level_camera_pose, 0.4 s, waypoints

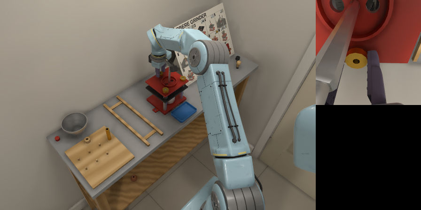R 4 752 870, 0 100 0, -55 0 -83, 35. Base. Camera 1705, 0 74 67, 100 0 0
R501688467500600500445500417035 B500500500

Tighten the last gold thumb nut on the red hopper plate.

R504688467500600500527500404034
